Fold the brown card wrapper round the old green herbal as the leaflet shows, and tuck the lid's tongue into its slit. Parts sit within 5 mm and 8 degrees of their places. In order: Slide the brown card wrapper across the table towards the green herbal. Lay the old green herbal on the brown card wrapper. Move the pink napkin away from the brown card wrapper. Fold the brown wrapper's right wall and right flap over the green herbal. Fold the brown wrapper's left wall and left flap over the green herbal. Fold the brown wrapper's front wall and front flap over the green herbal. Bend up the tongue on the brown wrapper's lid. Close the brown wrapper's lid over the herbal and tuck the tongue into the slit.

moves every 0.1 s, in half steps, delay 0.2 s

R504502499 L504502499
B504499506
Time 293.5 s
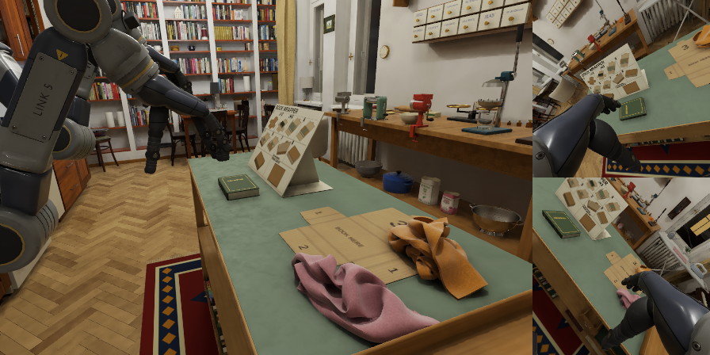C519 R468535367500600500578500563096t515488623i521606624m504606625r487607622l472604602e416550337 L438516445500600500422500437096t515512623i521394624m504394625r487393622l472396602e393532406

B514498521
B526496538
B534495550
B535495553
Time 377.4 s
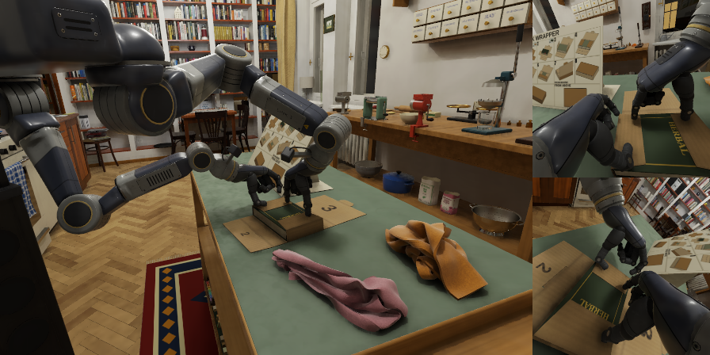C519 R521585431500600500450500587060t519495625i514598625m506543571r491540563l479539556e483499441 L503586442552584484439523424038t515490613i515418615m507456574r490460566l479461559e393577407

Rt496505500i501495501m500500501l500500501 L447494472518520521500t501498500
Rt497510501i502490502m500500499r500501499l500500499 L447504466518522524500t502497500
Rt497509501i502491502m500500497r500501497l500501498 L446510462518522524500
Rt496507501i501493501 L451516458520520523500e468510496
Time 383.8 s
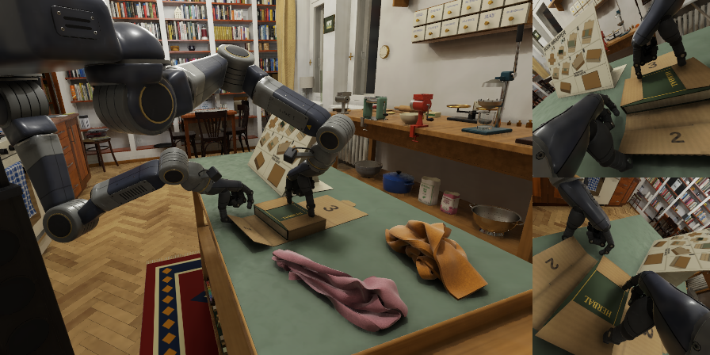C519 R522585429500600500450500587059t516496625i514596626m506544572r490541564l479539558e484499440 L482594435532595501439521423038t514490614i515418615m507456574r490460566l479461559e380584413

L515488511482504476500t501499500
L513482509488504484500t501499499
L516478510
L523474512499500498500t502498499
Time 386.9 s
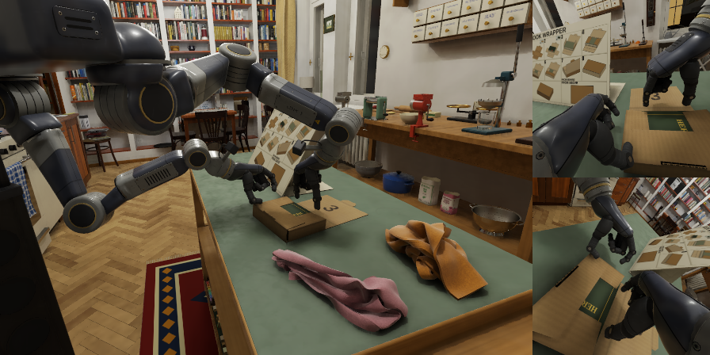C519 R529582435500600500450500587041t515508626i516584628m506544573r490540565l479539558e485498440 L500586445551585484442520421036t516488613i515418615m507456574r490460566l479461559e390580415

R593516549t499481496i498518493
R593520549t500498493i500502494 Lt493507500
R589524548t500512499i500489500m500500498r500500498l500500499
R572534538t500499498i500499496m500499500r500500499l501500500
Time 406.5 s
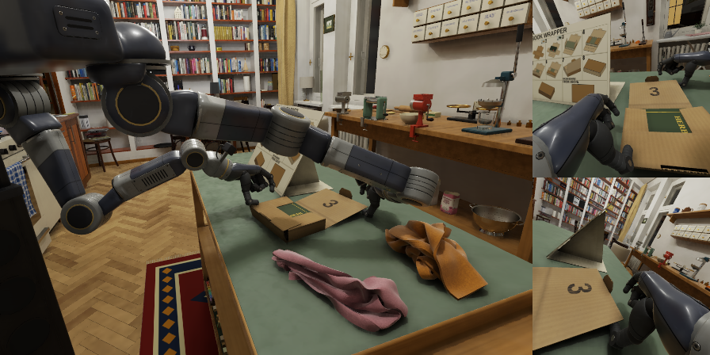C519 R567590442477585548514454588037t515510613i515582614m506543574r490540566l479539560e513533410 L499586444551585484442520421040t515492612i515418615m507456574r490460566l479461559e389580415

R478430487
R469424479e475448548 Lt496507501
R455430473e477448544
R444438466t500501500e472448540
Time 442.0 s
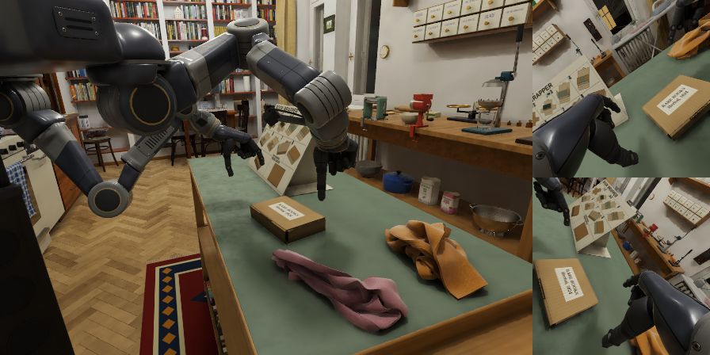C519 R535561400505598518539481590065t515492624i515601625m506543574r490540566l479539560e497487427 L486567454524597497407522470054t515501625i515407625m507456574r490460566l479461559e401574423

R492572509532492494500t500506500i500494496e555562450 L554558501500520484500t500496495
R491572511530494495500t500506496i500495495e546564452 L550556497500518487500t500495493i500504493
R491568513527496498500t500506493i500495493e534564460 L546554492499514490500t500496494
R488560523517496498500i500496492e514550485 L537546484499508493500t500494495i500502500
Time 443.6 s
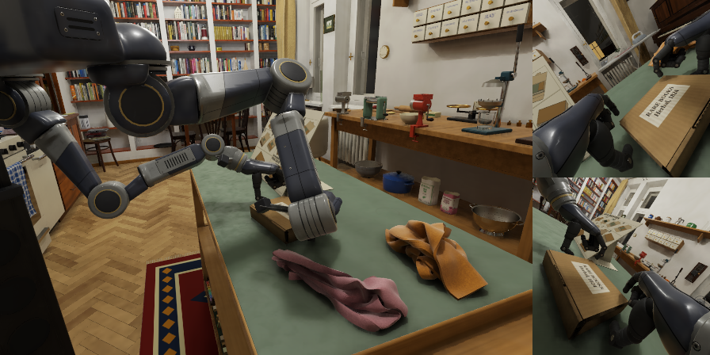C519 R530587408507585552530448580040t515510614i515585617m506544574r490540566l479539560e514509414 L506586451537592490407536492040t515491615i515416616m507457574r490460566l478461560e399576425

R515420471471504506500t500499505i500502504e460416527 L458424518504496517500t500502504i500498504
R515422471471504506500t500494504i500507503e456420522 L459422517504496517500t500507503i501493503
R515426474473504505500t502495502e453436522 L463430516503498516500t502506502
R511456485484502503500t501494501 L479458510t502506501i500496500
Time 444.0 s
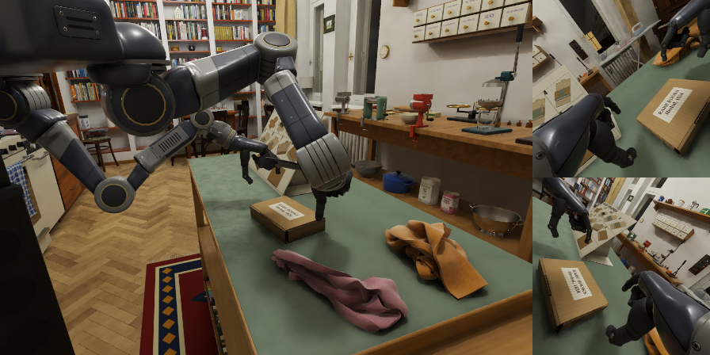C519 R533570401505594534534466588049t515504623i515592625m506544574r490540566l479539560e508494419 L496570455528596494404527490049t515496623i515409625m507457574r490460566l478461560e403572427

Rt499497500 L494488505501500504500t500502500
R506504500 Lt498500500
hold
R501504502
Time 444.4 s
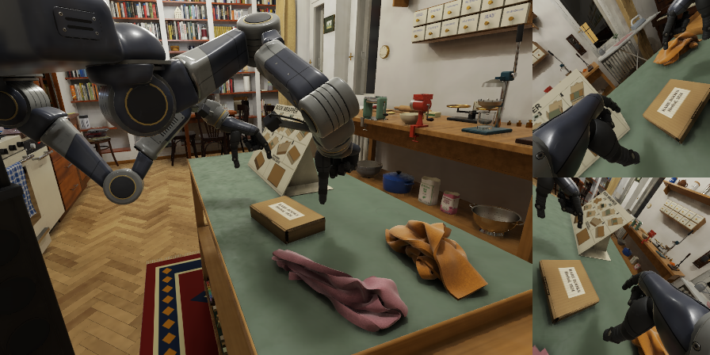C519 R534559396503597522537478590057t516498625i515596625m506544574r490540566l479539560e502485422 L490560457521598496403520489057t517502625i515405625m507457574r490460566l478461560e408568430

hold
hold
hold
hold
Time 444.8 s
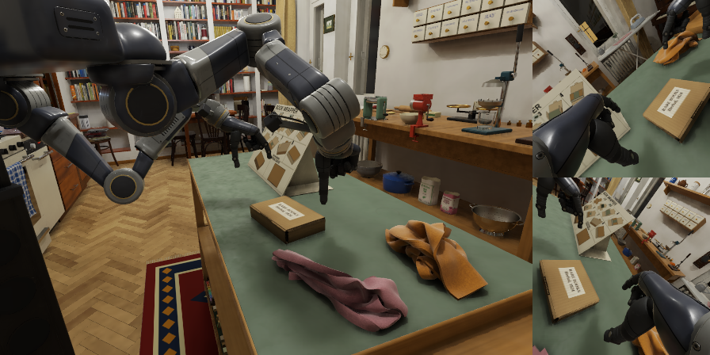C519 R534560396503597522537478590057t515498624i515596625m506544574r490540566l479539560e502485422 L490560457521598496403520489057t515502625i515405625m507457574r490460566l478461560e408568430

hold
hold
hold
hold
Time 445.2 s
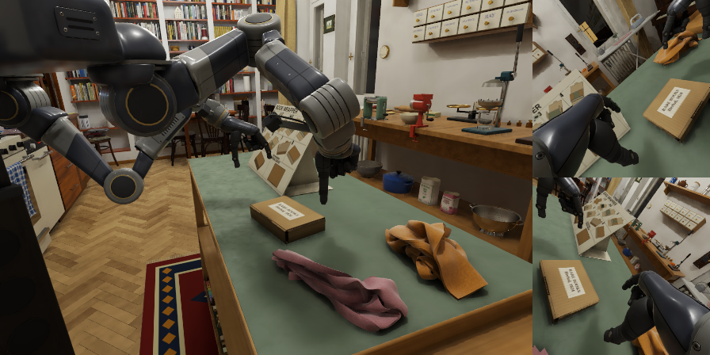C519 R534560396503597522536478590057t515498624i515596625m506544574r490540566l479539560e502486422 L490560457521598496403520489057t515502625i515405625m507457574r490460566l478461560e408568430

hold
hold
hold
hold
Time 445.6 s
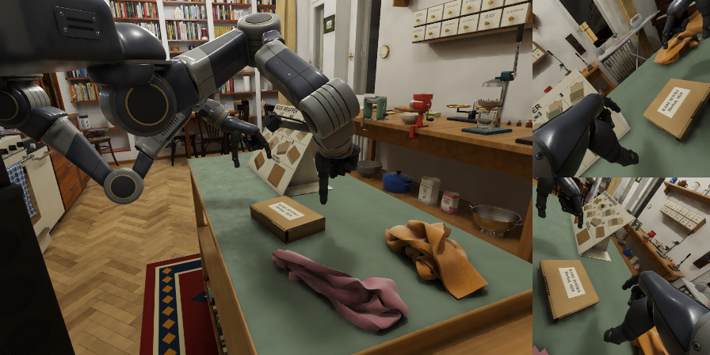C519 R534560396503597522536478590057t515498624i515596625m506544574r490540566l479539560e502486422 L490560457521598496403520489057t515502625i515405625m507457574r490460566l478461560e408568430

done
